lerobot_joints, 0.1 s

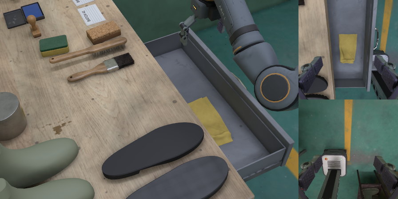R joints 51 0 56 0 -107 0, 641 -216 1015, 0 0 -100, 0 -100 0, 106. L joints 22 43 98 44 -110 6, 512 410 1058, 14 0 -99, 0 -100 0, 106. Torso joints 822. Camera -185 854 1694, 63 -24 -74, -41 -91 -6
{"right_j1.pos": 51.0, "right_j2.pos": 0.0, "right_j3.pos": 55.9, "right_j4.pos": 0.0, "right_j5.pos": -106.8, "right_j6.pos": 0.0, "right_grip.pos": 100, "left_j1.pos": 22.2, "left_j2.pos": 42.9, "left_j3.pos": 98.0, "left_j4.pos": 44.3, "left_j5.pos": -109.7, "left_j6.pos": 5.8, "left_grip.pos": 100, "t1.pos": 821.9}

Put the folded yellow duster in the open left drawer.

{"done": true}
